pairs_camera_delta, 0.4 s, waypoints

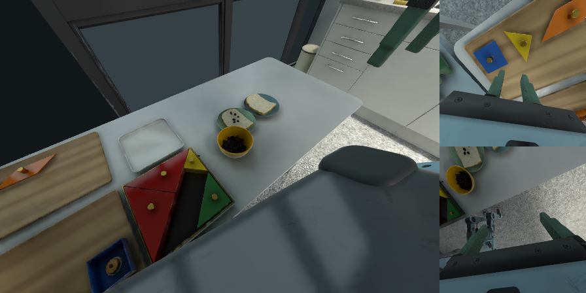R 317 -169 258, 0 58 81, 89 -37 26, 110. L -740 137 310, 0 58 81, 100 6 -5, 34. Base. Camera 443, 0 -58 -81

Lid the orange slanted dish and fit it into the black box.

L: position x=+0 y=+0 z=+0 rotation rx=+0.0 ry=-0.1 rz=+0.0 | base forward=-6 left=-18 turn_left=-3.4
